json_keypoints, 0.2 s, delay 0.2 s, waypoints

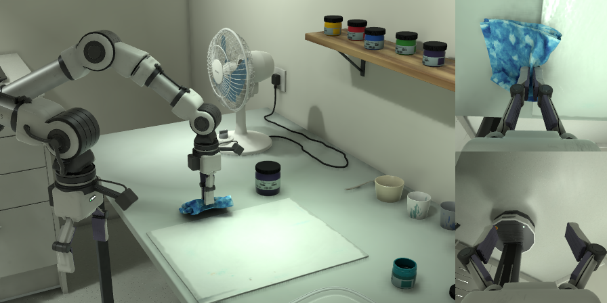R 679 -248 239, 0 -1 -100, 0 -100 1, 96. L 657 369 57, 0 0 -100, 72 -69 0, 4. Camera 1233 -1062 806, -32 87 -37, 94 33 -2
{"right": {"points": [679.5, -247.3, 359.4, 679.3, -190.1, 239.1, 679.2, -306.1, 239.8]}, "left": {"points": [657.8, 369.0, 176.7, 666.1, 360.3, 56.7, 648.5, 377.2, 56.7]}}

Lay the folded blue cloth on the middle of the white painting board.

{"right": {"points": [679.8, -248.2, 359.1, 679.0, -190.4, 239.0, 679.7, -306.3, 239.2]}, "left": {"points": [703.9, 333.2, 182.0, 711.2, 325.9, 61.9, 695.7, 341.1, 62.0]}}
